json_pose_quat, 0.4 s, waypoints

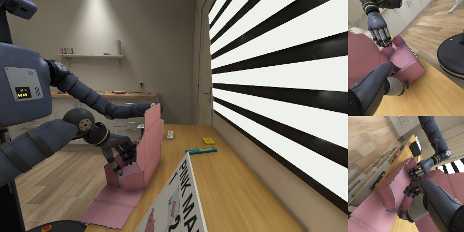R 489 -95 82, 42 -4 -91, 10 99 1, 45, tips 15 15 125, 21 75 125, 4 75 125, -13 75 121, -28 78 109. L 533 130 35, -1 0 -100, 20 98 0, 16, tips 16 -52 120, 20 -83 129, 4 -82 125, -12 -85 121, -28 -92 108. Base. Camera 653 -605 376, 1 98 -22, 100 -1 2
{"right": {"position": [0.489, -0.095, 0.082], "rotation": [0.213, 0.051, 0.976, -0.008], "gripper": 0.045, "thumb": [0.015, 0.015, 0.125], "index": [0.021, 0.075, 0.125], "middle": [0.004, 0.075, 0.125], "ring": [-0.013, 0.075, 0.121], "little": [-0.028, 0.078, 0.109]}, "left": {"position": [0.533, 0.130, 0.035], "rotation": [0.005, -0.100, -0.995, -0.001], "gripper": 0.016, "thumb": [0.016, -0.052, 0.120], "index": [0.020, -0.083, 0.129], "middle": [0.004, -0.082, 0.125], "ring": [-0.012, -0.085, 0.121], "little": [-0.028, -0.092, 0.108]}, "base": [0.000, 0.000, 0.000]}

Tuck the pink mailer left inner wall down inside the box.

{"right": {"position": [0.469, -0.090, 0.112], "rotation": [0.179, 0.135, 0.974, -0.012], "gripper": 0.041, "thumb": [0.015, 0.018, 0.125], "index": [0.022, 0.076, 0.125], "middle": [0.005, 0.075, 0.125]}, "left": {"position": [0.533, 0.129, 0.035], "rotation": [0.003, -0.096, -0.995, 0.000], "gripper": 0.001, "thumb": [0.018, -0.068, 0.111], "index": [0.021, -0.078, 0.129], "middle": [0.004, -0.072, 0.123], "ring": [-0.012, -0.089, 0.121], "little": [-0.028, -0.091, 0.109]}}
